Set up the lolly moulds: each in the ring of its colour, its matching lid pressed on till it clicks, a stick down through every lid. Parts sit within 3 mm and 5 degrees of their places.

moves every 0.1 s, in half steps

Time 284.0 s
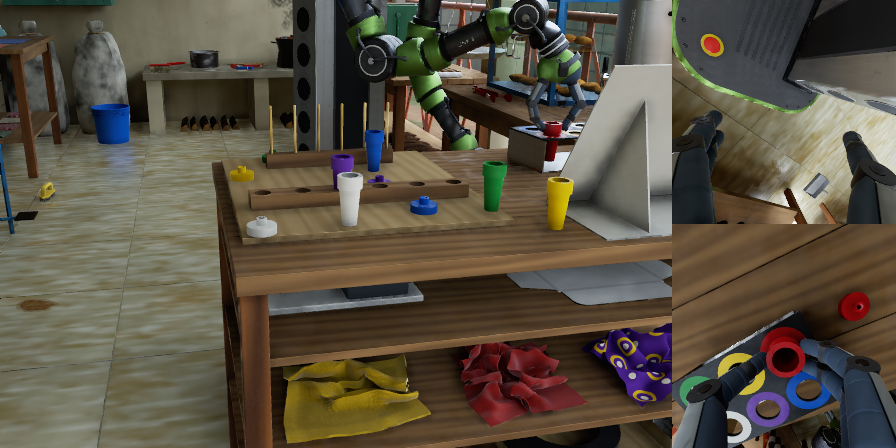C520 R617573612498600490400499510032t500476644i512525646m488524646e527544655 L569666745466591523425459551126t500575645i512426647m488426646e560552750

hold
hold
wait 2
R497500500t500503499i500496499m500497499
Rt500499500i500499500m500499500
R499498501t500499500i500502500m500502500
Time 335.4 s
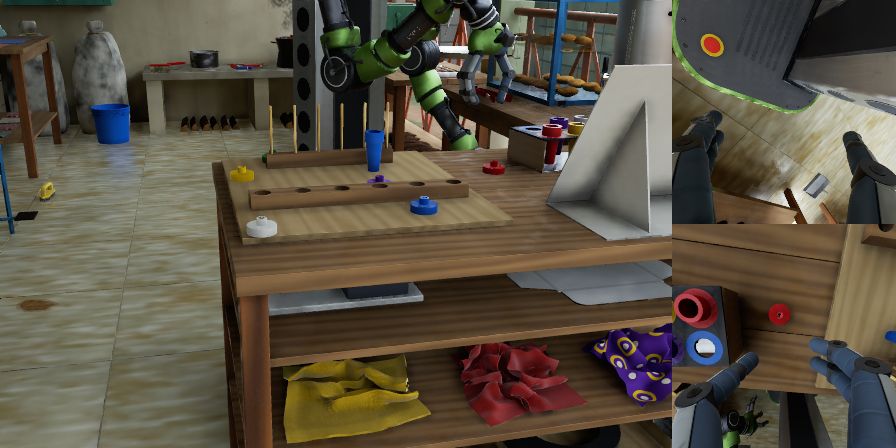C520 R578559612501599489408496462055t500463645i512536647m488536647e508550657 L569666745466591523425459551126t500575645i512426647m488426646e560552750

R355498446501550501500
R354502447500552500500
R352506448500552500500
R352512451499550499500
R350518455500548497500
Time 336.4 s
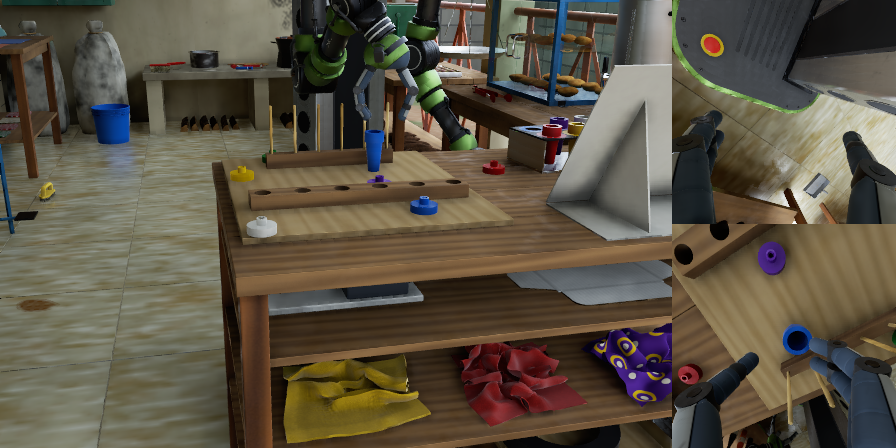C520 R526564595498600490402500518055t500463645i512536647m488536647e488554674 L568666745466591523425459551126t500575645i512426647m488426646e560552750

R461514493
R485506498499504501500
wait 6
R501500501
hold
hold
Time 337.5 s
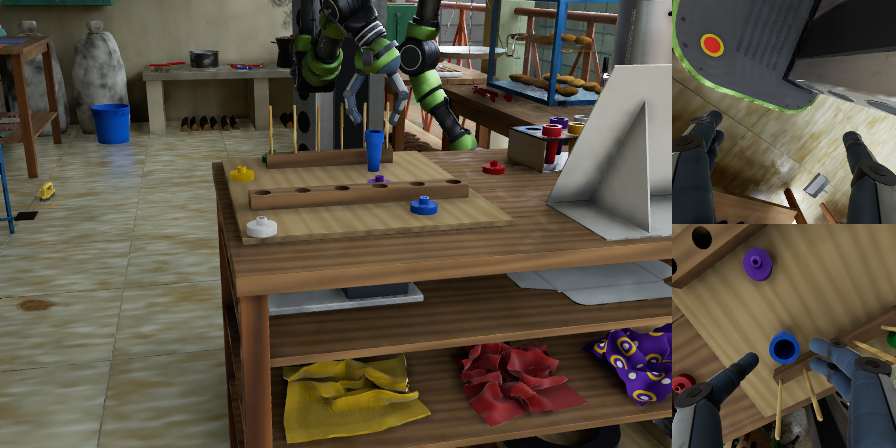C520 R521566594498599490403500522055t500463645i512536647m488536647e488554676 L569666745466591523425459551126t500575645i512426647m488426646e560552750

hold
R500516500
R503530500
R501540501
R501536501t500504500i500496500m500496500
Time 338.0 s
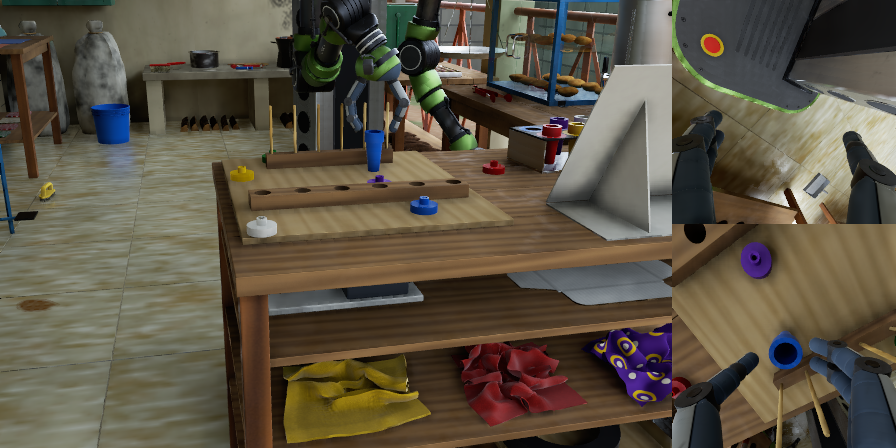C520 R521571594498599490403500523055t500463645i512536647m488536647e487554678 L569666745466591523425459551126t500575645i512426647m488426646e560552750

R500528500t500503500i500497500m500498500
Rt500503500i500497500m500497500
R499510501t500503500i500497500m500498500
R500504503t500507499i500494499m500494499
Rt500501500i500499500m500499500
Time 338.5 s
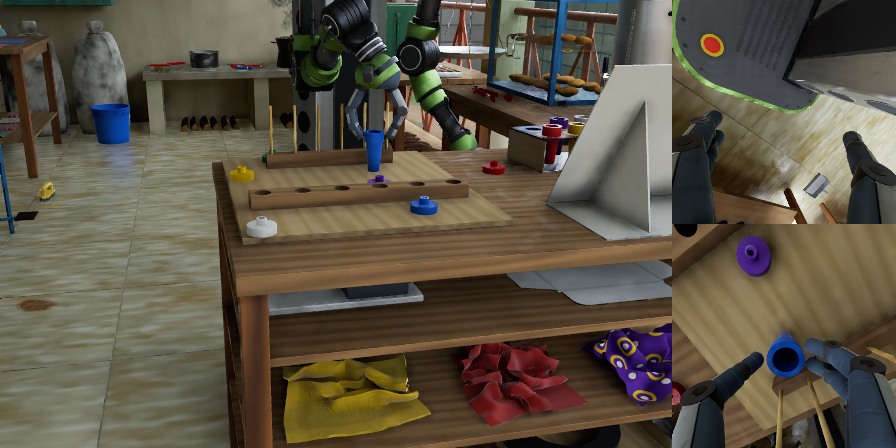C520 R521574594498599490403500522043t500470645i512530647m488530646e487554680 L568666745466591523425459551126t500575645i512426647m488426646e560552750

Rt500503500i500496500m500497500
Rt500510500i500489500m500490500
Rt500511500m500488500
Rt500501500i500498500m500499500
Rt500502498i500497498m500501499
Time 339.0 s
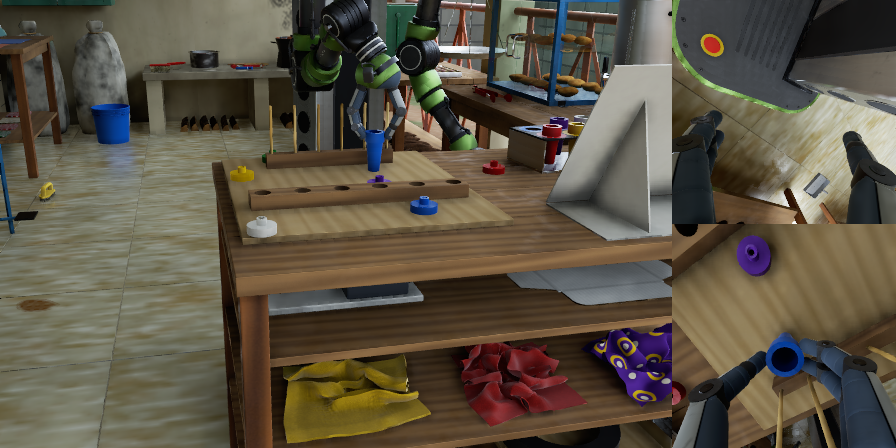C520 R521574594498599490403500522034t500474646i512525647m488525647e487554680 L568666745466591523425459551126t500575645i512426647m488426646e560552750

Rt500506497i500495497m500498498
Rt500508498i500494498m500496499
Ri500493498m500495499
hold
Rt500507498i500492498m500494499
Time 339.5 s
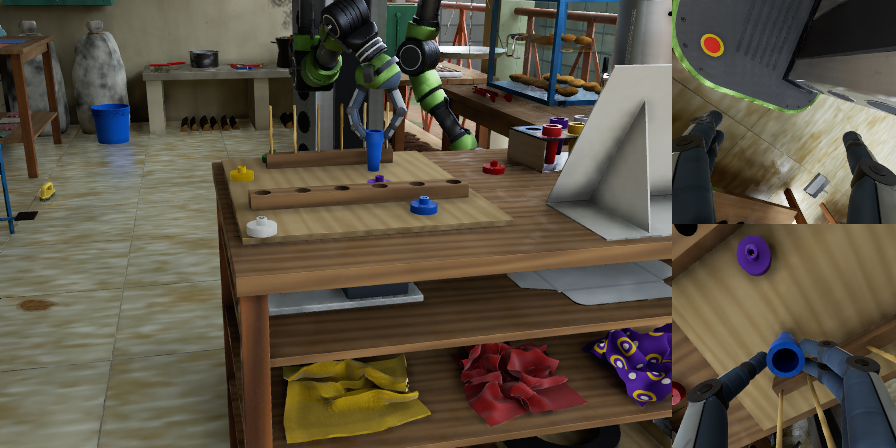C520 R521574594498599490403500522032t500476645i512525646m488524646e487554680 L569666745466591523425459551126t500575645i512426647m488426646e560552750

Rt500508498
Ri500491498
hold
hold
R503478503500498500500
R510456505499494499500
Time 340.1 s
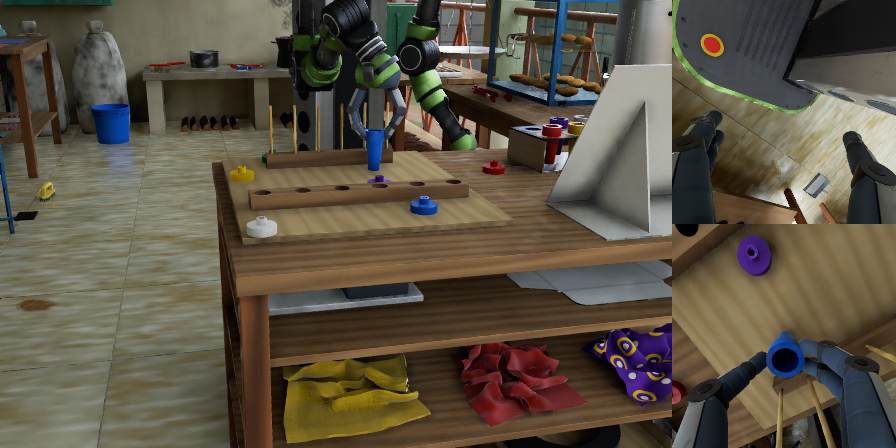C520 R521573594498599490402500522031t500476645i512524646m488524646e487554680 L568666745466591523425459551126t500575645i512426647m488426646e560552750

R538438514497486500500
R568432524496476498500
R599436534493468498500
R620444542494460497500
R630452547493456495500
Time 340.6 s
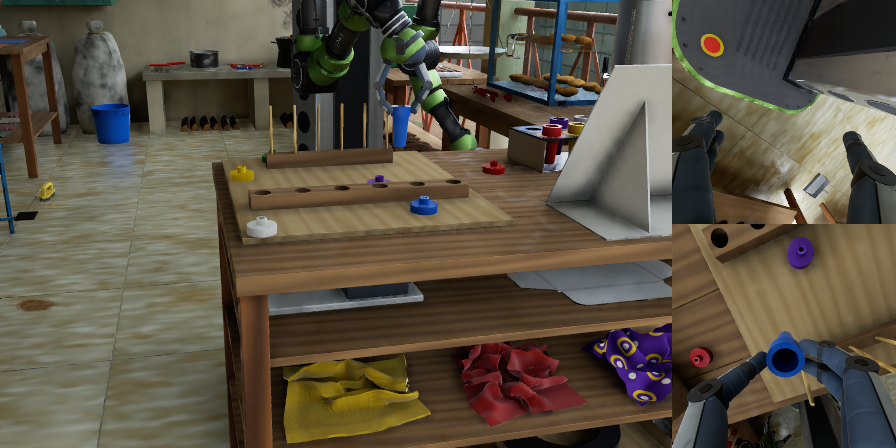C520 R537561599501599486400501504031t500476645i512524646m488524646e488554673 L568666745466591523425459551126t500575645i512426647m488426646e560552750

R635456550495452494500
R634458551496448496500
R632460552499448496500
R631462551500446497500
R631464551500448497500
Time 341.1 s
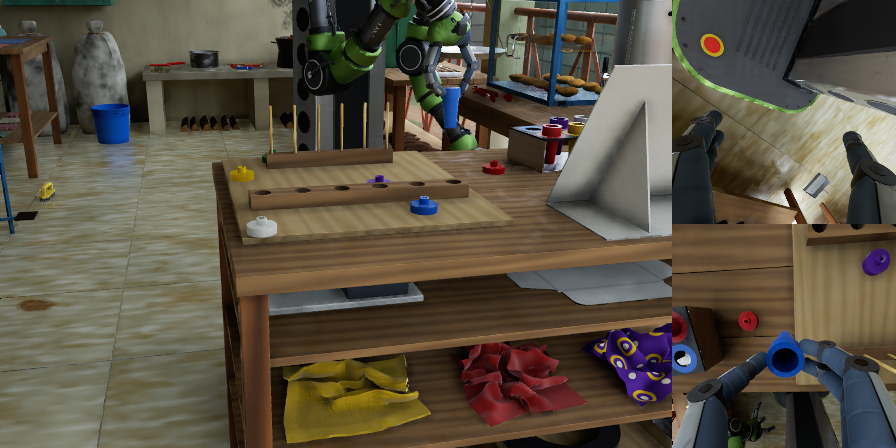C520 R561554608507599485404503474031t500476645i512524646m488524646e497553663 L569666745466591523425459551126t500575645i512426647m488426646e560552750

R632468552501446499500
R634474554501448501500
R638482556504448504500
R639494557504450504500
R639506560505454506500
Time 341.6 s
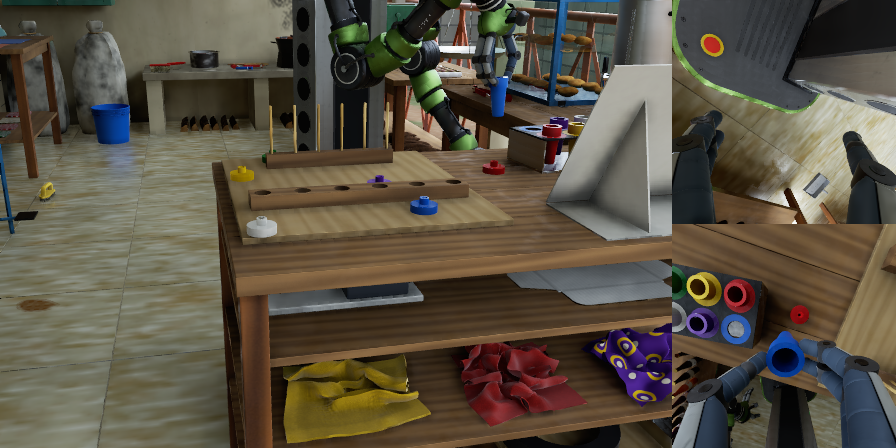C520 R590550619509599490421501439031t500476645i512524646m488524646e514548654 L569666745466591523425459551126t500575645i512426647m488426646e560552750

R635518558504458504500
R618528552503466506500
R599532542501474504500
R564526528501484501500
hold
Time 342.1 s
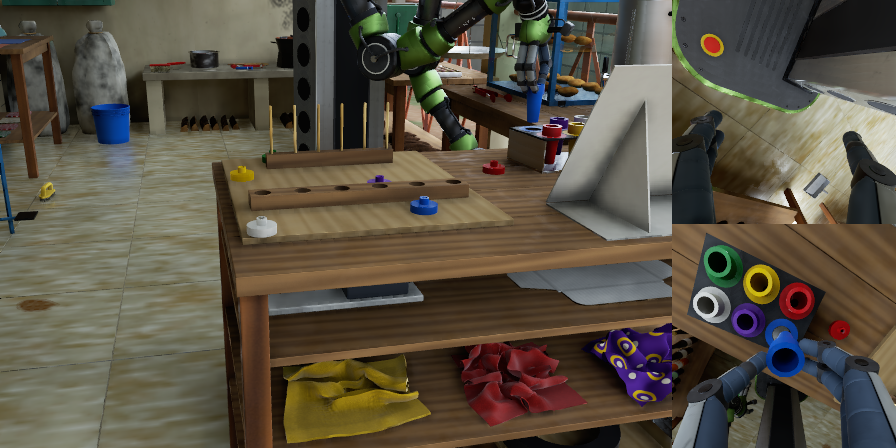C520 R610554627507600493434499425031t500476645i512524646m488524646e528542653 L569666745466591523425459552126t500575645i512426647m488426646e560552750

hold
hold
hold
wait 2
R499508501501500501500
R500518500504500504500
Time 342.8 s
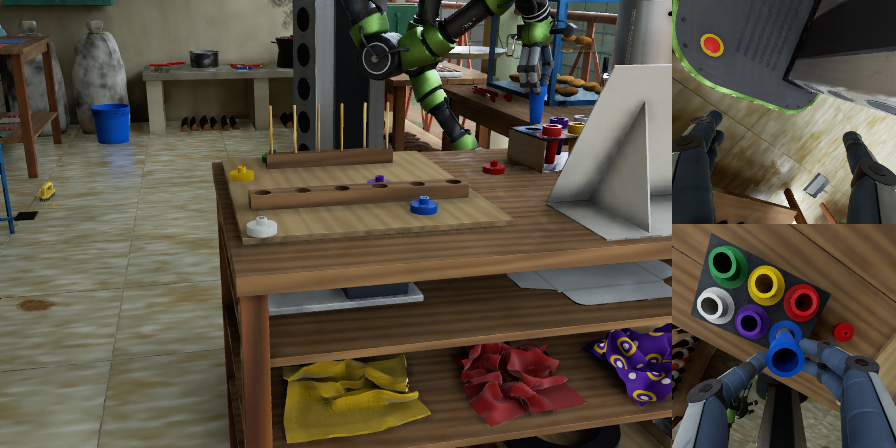C520 R611555628508599493434500424031t500476645i512524646m488524646e529542653 L569666745466591523425459551126t500575645i512426647m488426646e560552750

R500530500
R500538500
R499548501
R497558503
R496562501
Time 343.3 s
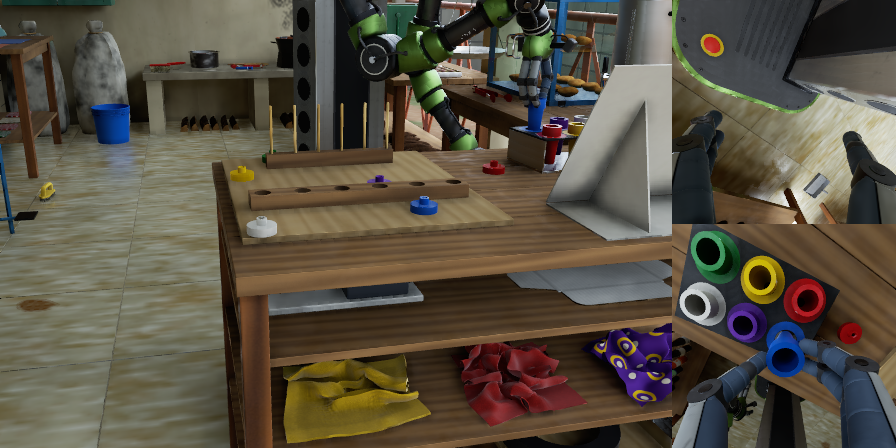C520 R612563628506600495435500424031t500476645i512524646m488524646e527543653 L569666745466591523425459551126t500575645i512426647m488426646e560552750

R497560500
R497552500
R499538501
R499524501
R499514501
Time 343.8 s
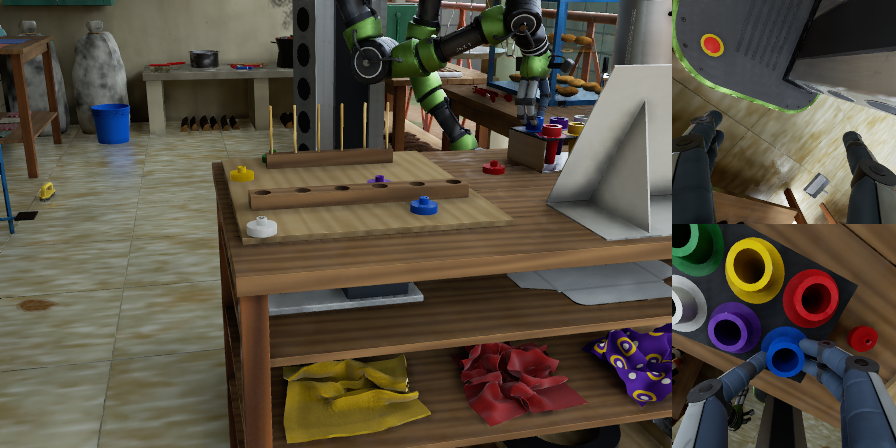C520 R612573628506600495434500424031t500476645i512524646m488524646e524545655 L569666745466591523425459551126t500575645i512426647m488426646e560552750

hold
hold
hold
hold
R499500501t500504499i500496499m500497499
Rt500499500i500499500m500499500
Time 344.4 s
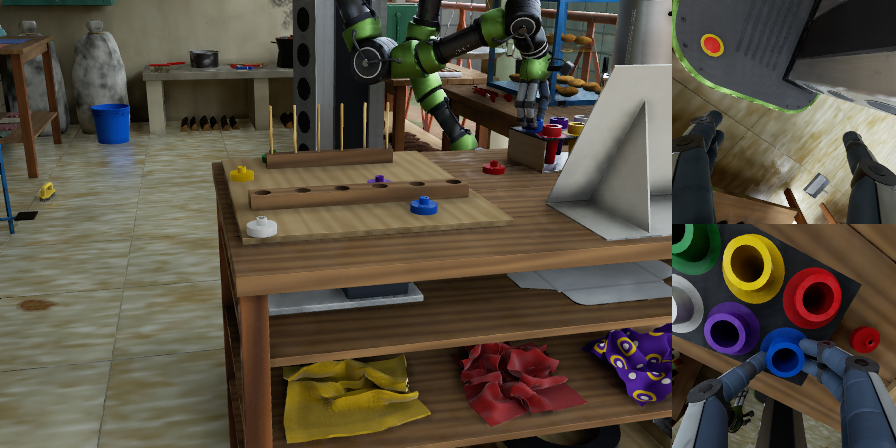C520 R612574628506600495434500424032t500476645i512524646m488524646e524545655 L569666745466591523425459551126t500575645i512426647m488426646e560552750

R499498501t500498500i500502500m500502500
R497492500t500497500i500503500m500503500
R497474500t500497500i500504500m500504500
R492456494500502500500t500495500i500505500m500505500
R470448473499508501500
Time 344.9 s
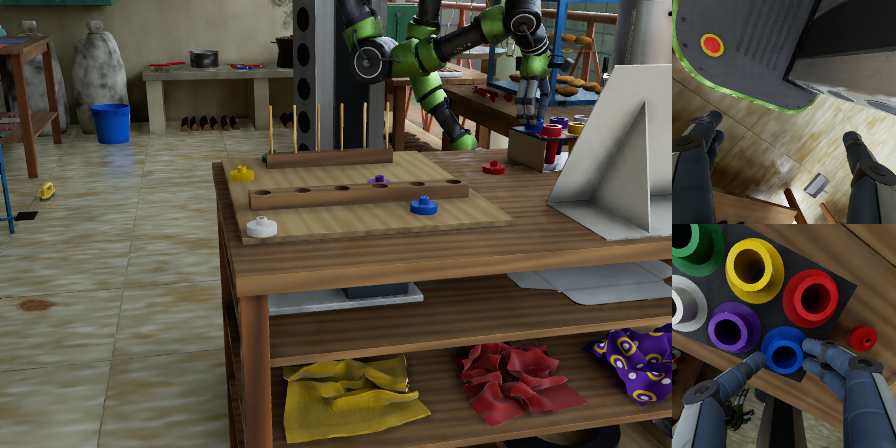C520 R611571627506600495434500425040t500471645i512529647m488528646e525545655 L569666745466591523425459551126t500575645i512426647m488426646e560552750

R443450447500516503500t500496500i500503500m500504500
R417460421500524503500t500493500i500506500m500507500
R404468407500530503500
R395476401500534506500
R393478398500536506500
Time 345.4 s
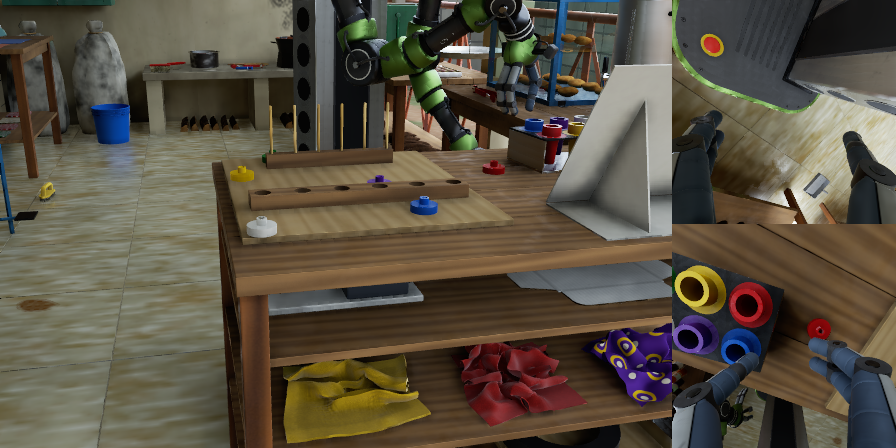C520 R597564613504600494424499435055t500463645i512535647m488536646e519546651 L569666745466591523425459551126t500575645i512426647m488426646e560552750

R391482396500538506500
R393486395500540506500i500501500
R393490395500544506500
R393494395500546506500
R393496395501548504500
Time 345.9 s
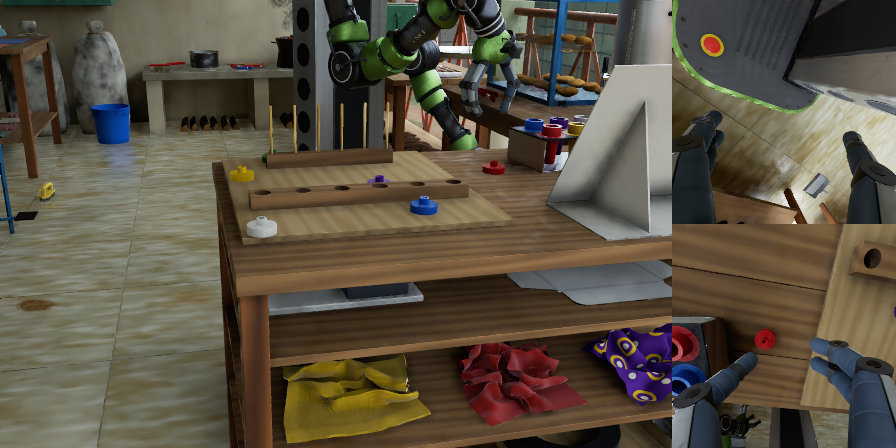C520 R578561595499600495410497456057t500463645i512536646m488536646e512547646 L569666745466591523425459551126t500575645i512426647m488426646e560552750

R394498396500548503500
R394500396500548503500
R394502396500550503500
R394504396501550504500
R395508398503552503500
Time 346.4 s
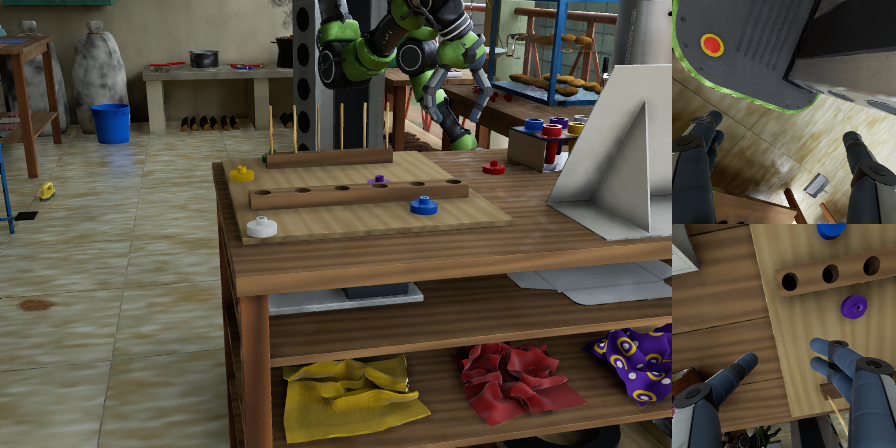C520 R556561572496600497401495491057t500463645i512536646m488536646e506546640 L569666745466591523425459551126t500575645i512426647m488426646e560552750

R395510398501552501500
R395510401500552500500
R397512402500550500500
R395514403500550500500
R395516403500550500500
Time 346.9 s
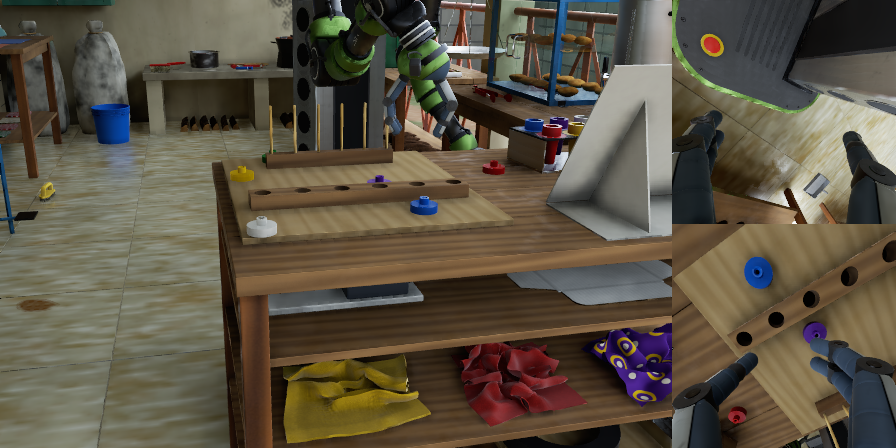C520 R538564554495600500402495522057t500463645i512536646m488536646e500543632 L569666745466591523425459551126t500575645i512426647m488426646e560552750

R395518403499552499500
R394518402499552499500
R392522403499552499500
R390524403497550500500
R389526406496550498500
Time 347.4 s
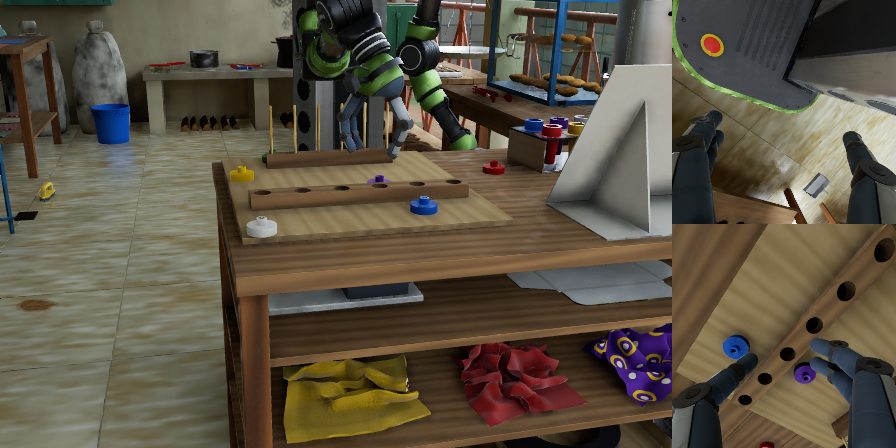C520 R515568533497600503418496556057t500463645i512536646m488536646e493539623 L568666745466591523425459551126t500575645i512426647m488426646e560552750

R388528407496548498500
R388530407496546498500
R388532410496544498500
R386534412496542498500
R388536413496540498500
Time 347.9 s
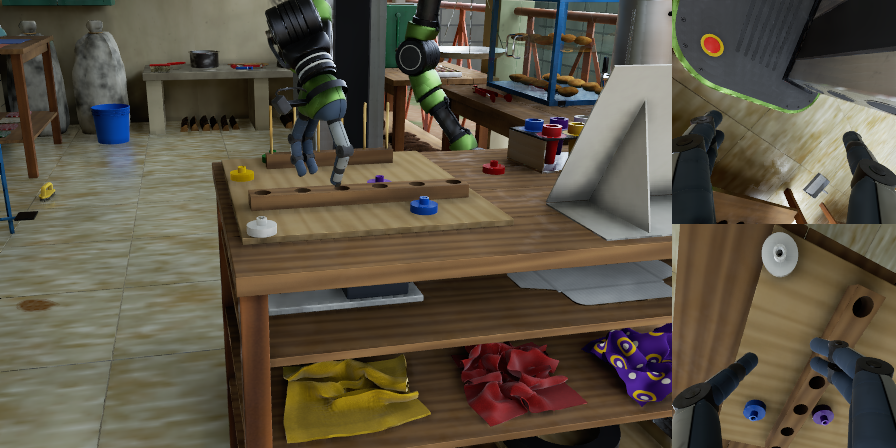C520 R493575515499600502439498579057t500463645i512536646m488536646e486532613 L568666745466591523425459551126t500575645i512426647m488426646e560552750

R389538417496538498500
R400536426494532500500
R415534440496526501500
R445522461
hold
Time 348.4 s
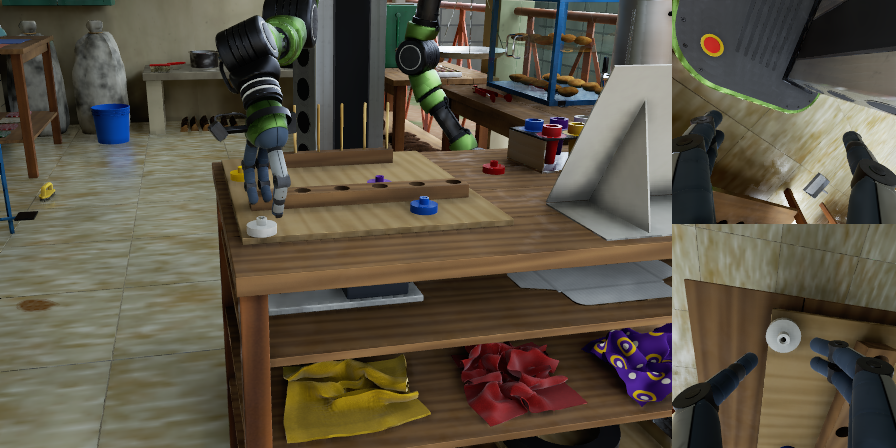C520 R474582501500600501457499590057t500463645i512536646m488536646e478520602 L568666745466591523425459551126t500575645i512426647m488426646e560552750

R492502494
hold
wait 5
R503496503
hold
hold
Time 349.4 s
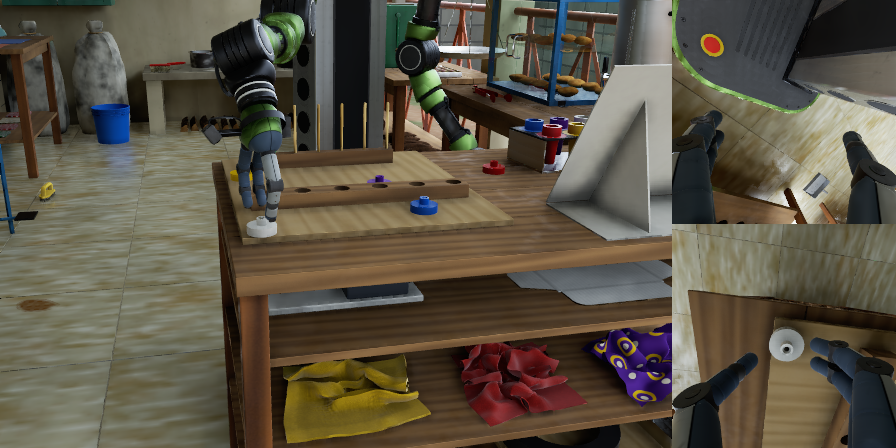C520 R473583500500600500458500591057t500463645i512536646m488536646e478519601 L568666745466591523425459551126t500575645i512426647m488426646e560552750

hold
R498512504
R498528504499500499500
R497538506
R498536504t500503500i500497500m500497500
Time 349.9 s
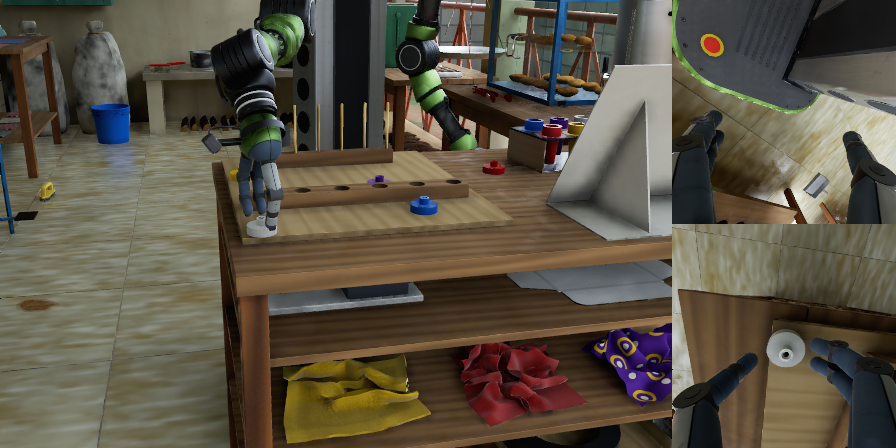C520 R473586500500600500458500591057t500463645i512536646m488536646e478518601 L568666745466591523425459551126t500575645i512426647m488426646e560552750

R500526503t500504500
R500516503t500502500
Rt500504500i500497500m500497500
Rt500500501i500499500m500500501
hold
Rt500504500i500496500m500496500
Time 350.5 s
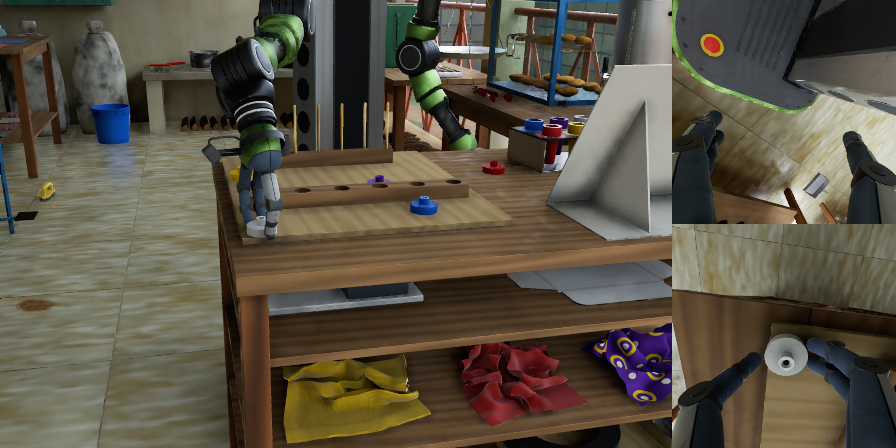C520 R473590500500600500458500591050t500466646i512533647m488534647e477518600 L568666745466591523425459551126t500575645i512426647m488426646e560552750

Rt500511500i500489500m500488500
Rt500504499i500497500m500496499
Rt500501500i500498500m500498500
Rt500505499i500497499m500496499
Rt500511497i500493498m500492498
Rt500515495i500489497m500489497
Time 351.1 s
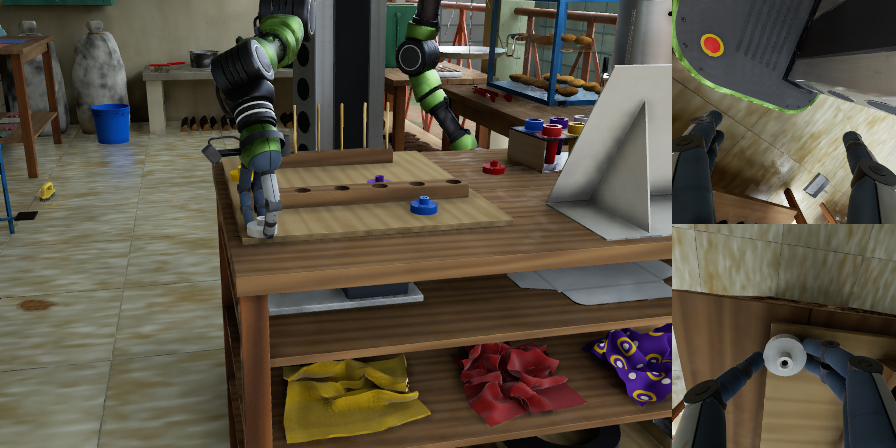C520 R473590500500600500458500591039t500472645i512528646m488528647e477518600 L568666745466591523425459551126t500575645i512426647m488426646e560552750

Rt500514496
hold
Rt500512497m500489497
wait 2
R511482509500498500500
R522466518500494500500
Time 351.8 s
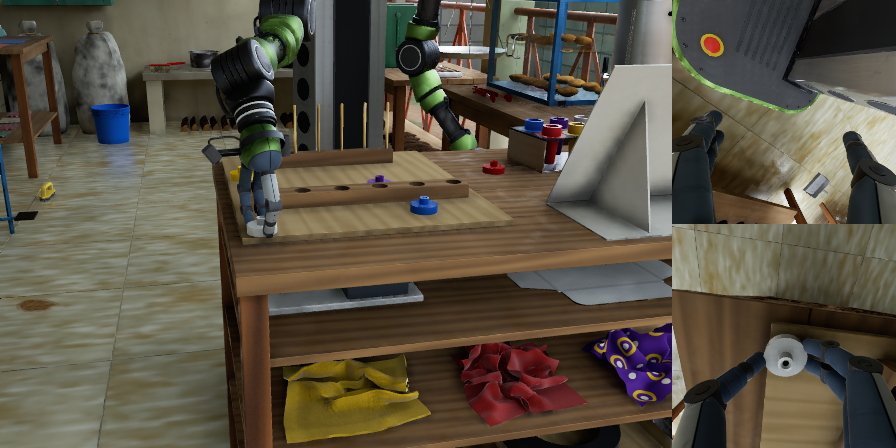C520 R473590500500600500458500591038t500473645i512528646m488528646e477518600 L568666745466591523425459551126t500575645i512426647m488426646e560552750

R549456536500488500500
R574454554500482500500
R599458572501474501500
R611462583501470501500
R616466589503464500500
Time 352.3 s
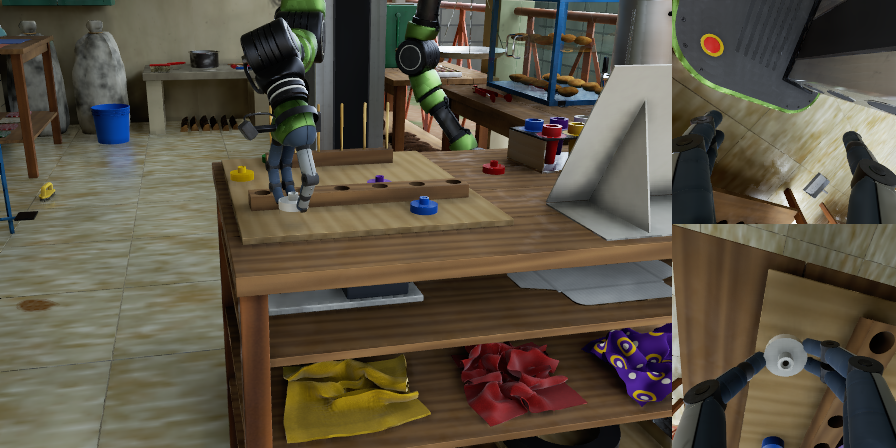C520 R487582510500600500447500585038t500473645i512528646m488528646e484530611 L568666745466591523425459551126t500575645i512426647m488426646e560552750

R619468592503462500500
R619470592503460500500
R621470593501458499500
R621472593501456499500
R619472594501454499500
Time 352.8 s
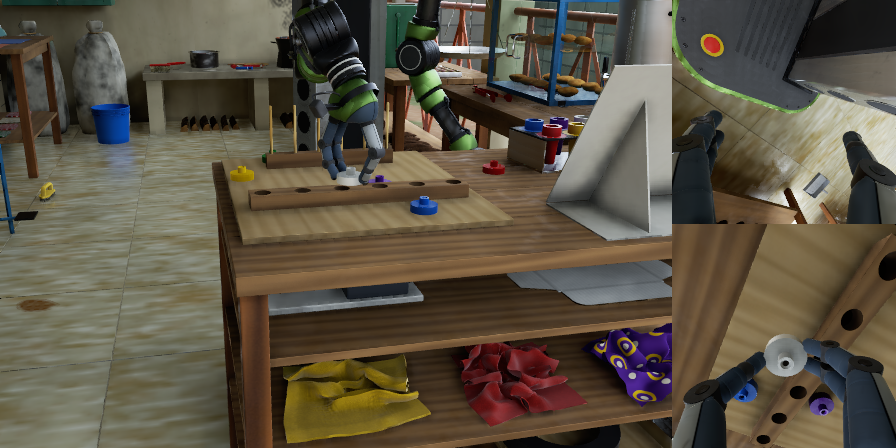C520 R510576527499600500426499567038t500473645i512528646m488528646e492539623 L568666745466591523425459551126t500575645i512426647m488426646e560552750

R619474594503454500500
R619476594503452500500
R619478597503452500500
R619478597501450499500
R617478599501448499500
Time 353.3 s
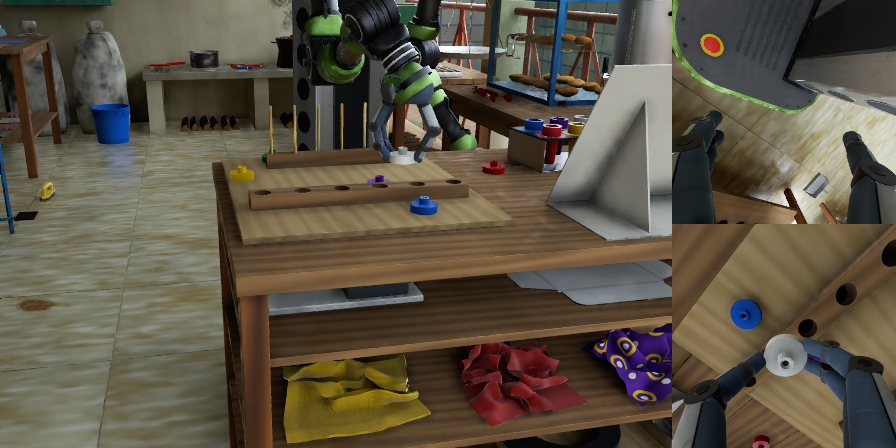C520 R533572545499600501409499541038t500473645i512528646m488528646e498543631 L568666745466591523425459551126t500575645i512426647m488426646e560552750

R616478597501448499500
R616480597501448501500
R616480597500448500500
R615480598501448499500
R613482600501448499500
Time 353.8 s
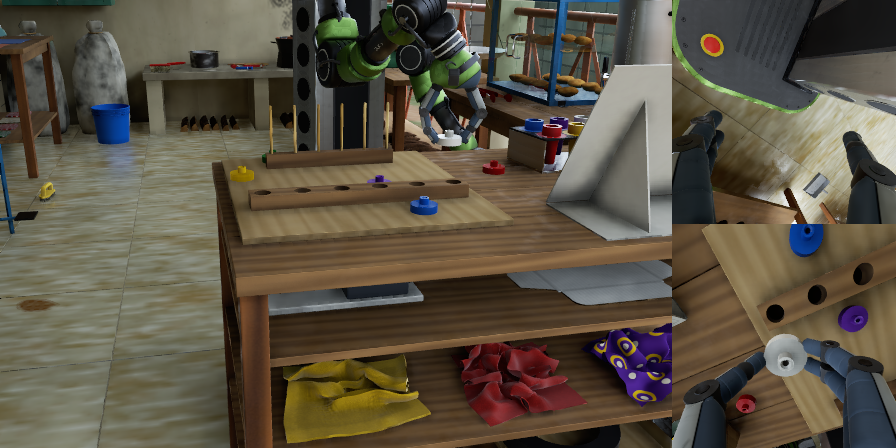C520 R556568563498600500400498507038t500473645i512528646m488528646e505545637 L569666745466591523425459551126t500575645i512426647m488426646e560552750

R613482600501448499500
R613482600501448499500
R613482600501450499500
R613482600501450499500
R615482601501450499500
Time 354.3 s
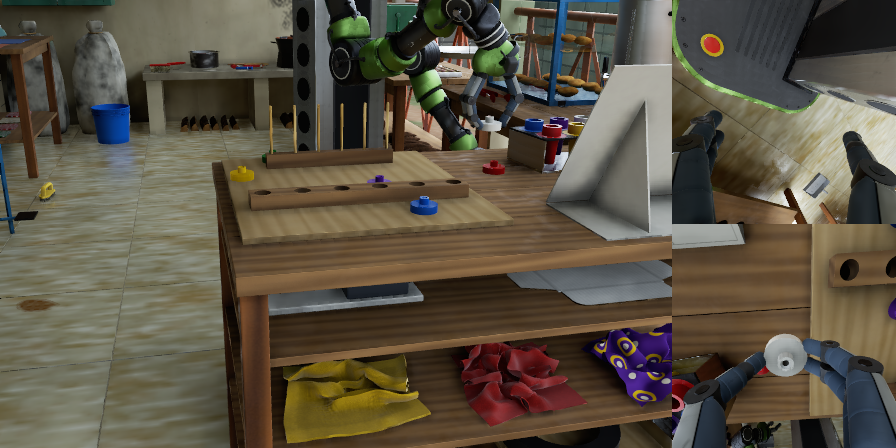C520 R578565582498600500404498472038t500473645i512528646m488528646e514544640 L569666745466591523425459551126t500575645i512426647m488426646e560552750

R615484601501450499500
R612484601501452499500
R612484601501452499500
R612484601500454497500
R612484601500456497500
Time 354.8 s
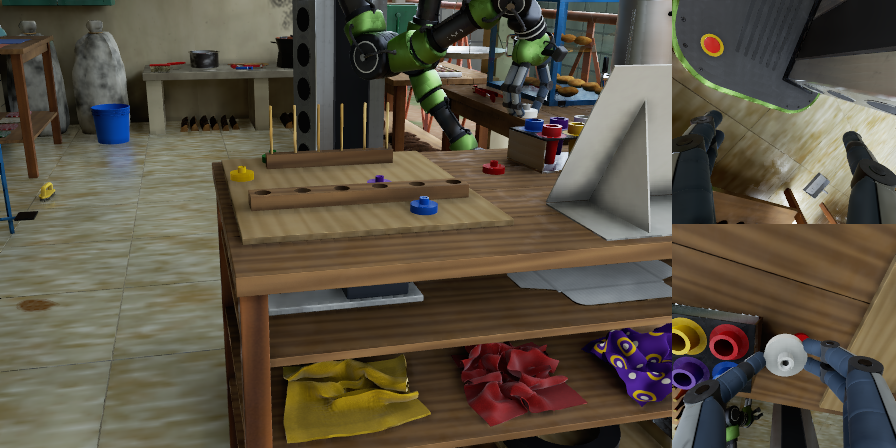C520 R601562602499600500418499443038t500473645i512528646m488528646e526540642 L569666745466591523425459551126t500575645i512426647m488426646e560552750

R612484601501458499500
R612482601501458499500
R612482601501460499500
R610484602500462497500
R610486602500466497500
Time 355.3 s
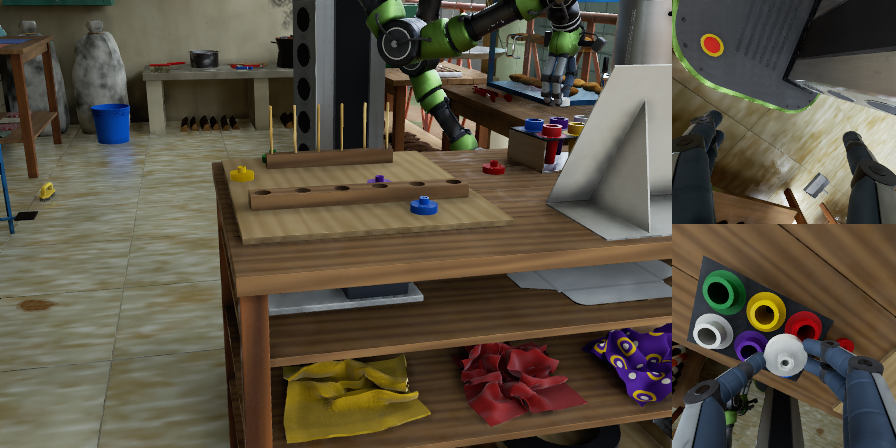C520 R621559619499600500435499424038t500473645i512528646m488528646e541533646 L569666745466591523425459551126t500575645i512426647m488426646e560552750

R608486599500468497500
R598490589501472499500
R583492576501478499500
R553496552501486499500
R527496529
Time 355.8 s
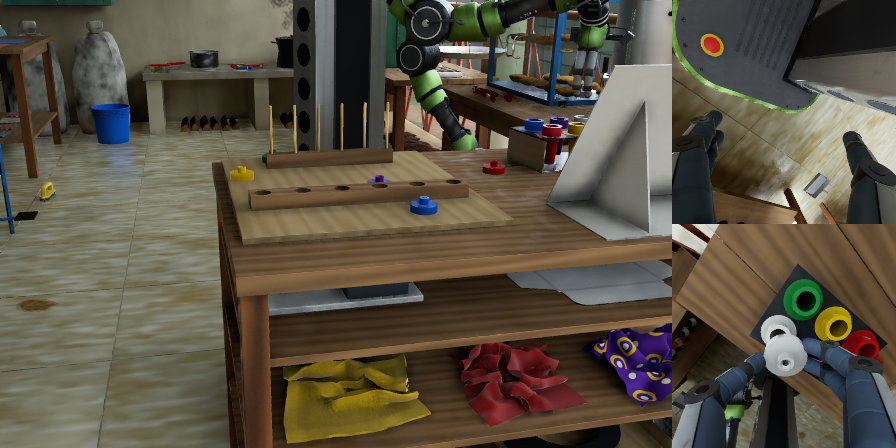C520 R642558637499600500452500412038t500473645i512528646m488528646e555522650 L569666745466591523425459552126t500575645i512426647m488426646e560551750

hold
hold
hold
hold
hold
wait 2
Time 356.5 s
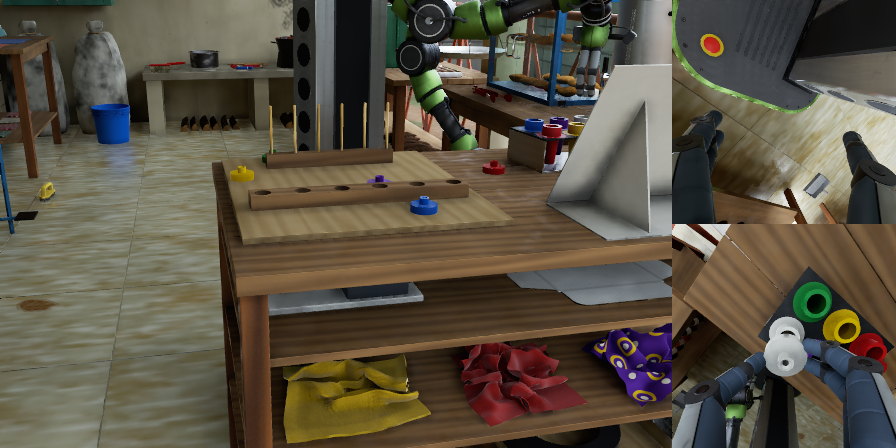C520 R643558639500600500453500412038t500473645i512528646m488528646e555522651 L569666745466591523425459552126t500575645i512426647m488426646e560552750

R493500498
hold
hold
hold
hold
R499518496501500504500
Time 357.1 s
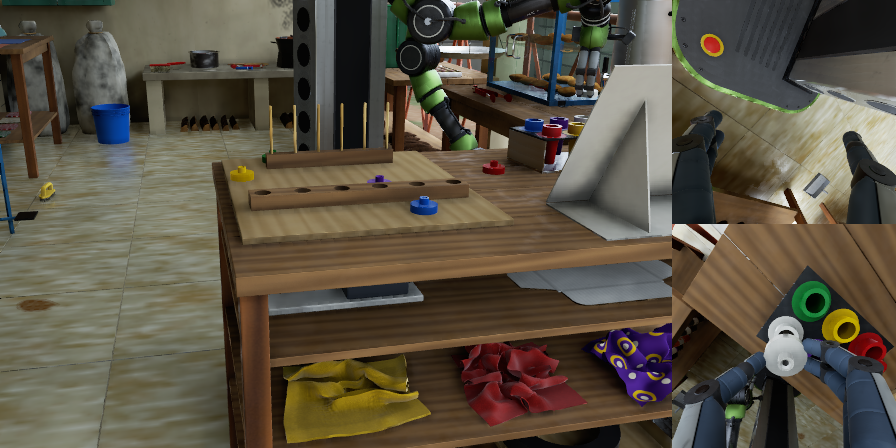C520 R643558639500600500453500412038t500473645i512528646m488528646e555522651 L569666745466591523425459552126t500575645i512426647m488426646e560552750

R502540493504500510500
R503558492508500517500
R505562493509500519500
R502548496508500514500
R499532499
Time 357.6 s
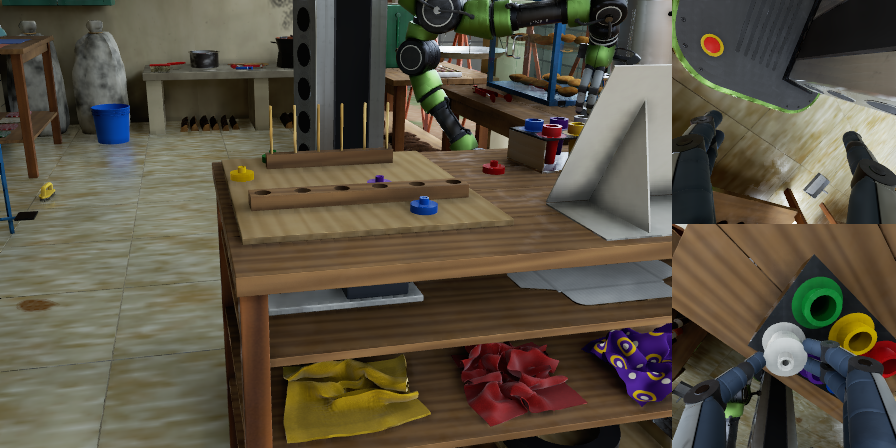C520 R644568637489599505453499412038t500473645i512528646m488528646e559516648 L569666745466591523425459551126t500575645i512426647m488426646e560552750

R491518502501500501500
R487508507496500496500
R486506508491500484500
R487504507485500475500
R491506502488500478500
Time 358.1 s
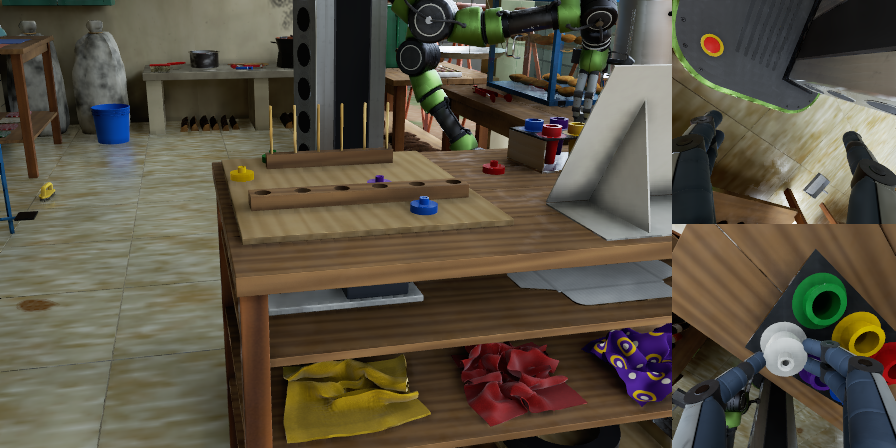C520 R642570638497600501453499412038t500473645i512528646m488528646e556521650 L569666745466591523425459552126t500575645i512426647m488426646e560551750

R496508501
R499512499
R499514499
Rt500511498i500488497
hold
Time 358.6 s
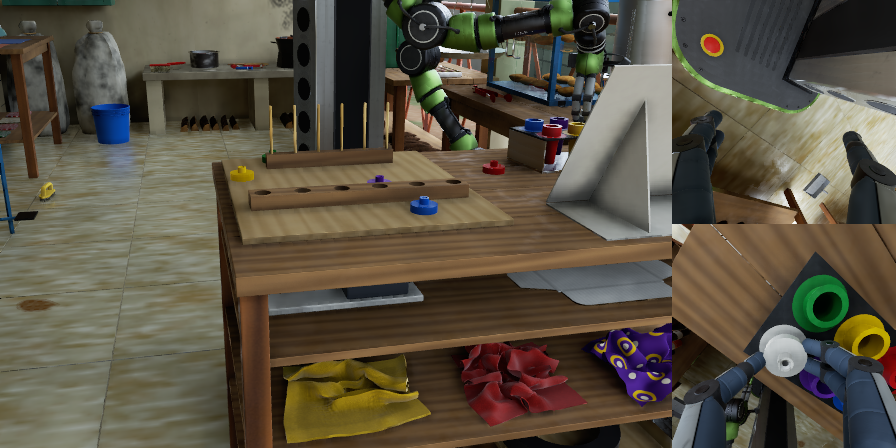C520 R642572638501600499453499412038t500473645i512527646m488527646e552525651 L569666745466591523425459551126t500575645i512426647m488426646e560551750

hold
R497502500t500509498i500492498m500493499
R497500500t500503500i500497500m500498500
R497496500t500499500i500501500m500501500
R497490500t500498500i500502500m500502500
R497472500t500497500i500503500m500503500
R492452497t500497500i500504500m500504500
R470440482499502499500
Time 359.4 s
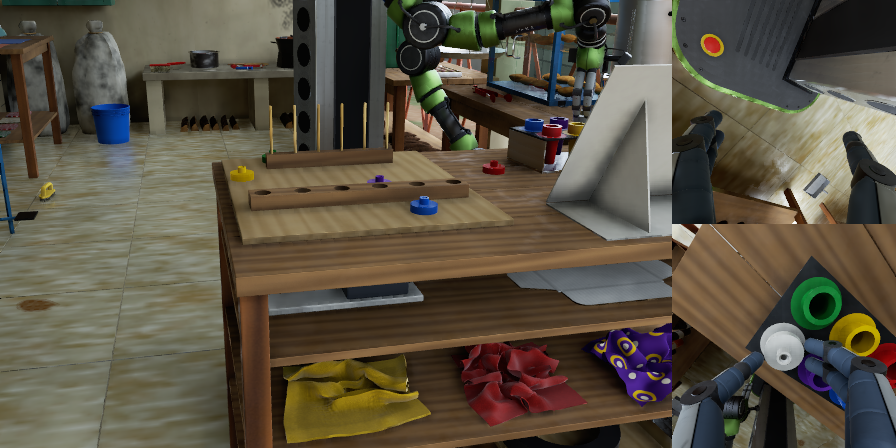C520 R642568638501600499453499412046t500468646i512531646m488531646e553525651 L569666745466591523425459552126t500575645i512426647m488426646e560552750

R441440462500506500500t500496500i500503500m500503500
R411454441500512500500t500495500i500505500m500505500
R390472427501520501500
R377488420501526501500t500497500
R373498418501532501500
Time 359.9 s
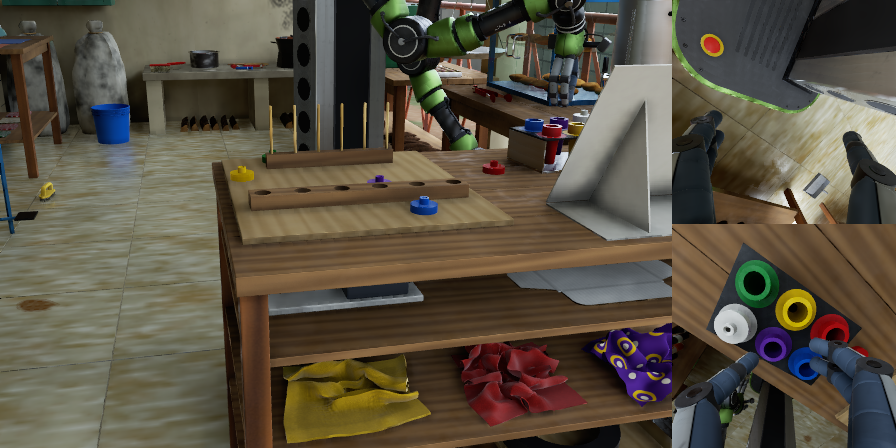C520 R624561625501600499443500417056t500463645i512536646m488536646e542532648 L569666745466591523425459551126t500575645i512426647m488426646e560552750

R372504419501536501500
R372506419501538501500
R370508421501540501500
R370508421501542501500
R370508421501544501500
